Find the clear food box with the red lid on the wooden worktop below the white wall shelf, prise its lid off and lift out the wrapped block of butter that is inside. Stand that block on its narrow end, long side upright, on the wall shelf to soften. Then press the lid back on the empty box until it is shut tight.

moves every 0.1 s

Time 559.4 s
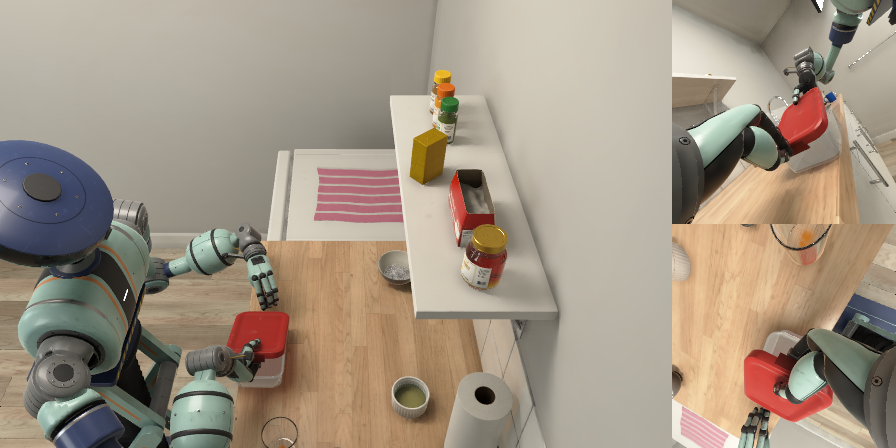C543 R456793465529532590507593465010t516532624i521557625m504557623r487555622e430771352 L454809510524571434476571567000t513452622i521450625m503451624r487449622e364820549

R499497503481500501500t499488501i500517499m500514502r500516500 L499499496
R498498501481500501500t499488500i500513500m500513501r501511500 L498499497t507471482i498522489m502508496
R498500498482500500500t500489500i500510500m500513500r500514500 L498499498t507474485i497520490m502507496
R498502495483500500500t500489500i500509500m500512500r500513500 L498499498t506475485i498519490
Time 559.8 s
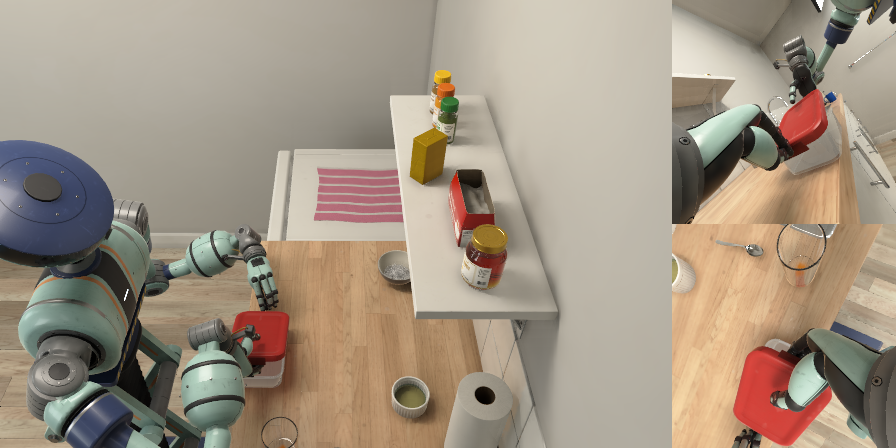C543 R456793464529555578507581441041t515518624i521575625m504573625r488572622e441764364 L454809509524571434476571567000t513451621i522450625m503451624r487449622e364821547

R498503493485500500500r500511500e512485513 L498499498t506477488i498519491
R499503492488500500500t500497500 L499500497t506474485i497520490
R499502492493500500500m500502500r500502500 L499500497t507472484i498521489m502508496
R498502492497500500500 L499499498t506474485i498521490
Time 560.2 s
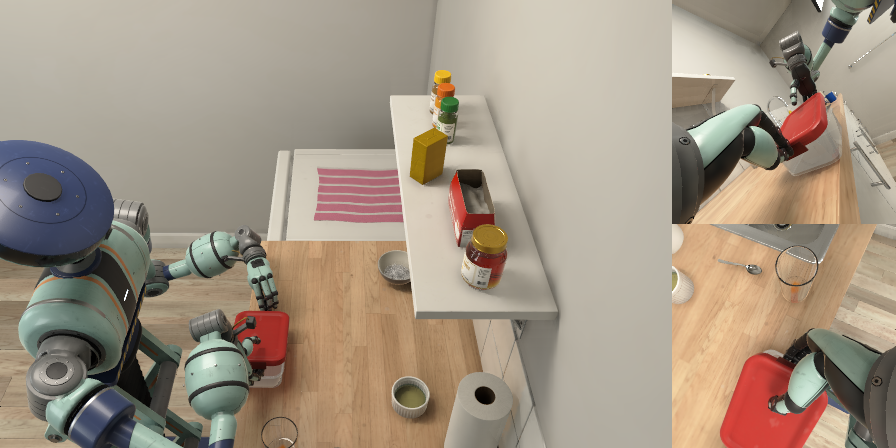C543 R456795460529565570507571430052t515513624i521580625m504580625r488580622e445759368 L454809508524571434476571567000t513451622i521450625m503451624r487449622e364821547

R498502492 L498499498t506473484i497521489
R498502493 Lt506474484
R498501496 Lt506475485i498520489
R498500498 Lt506473484i497520489
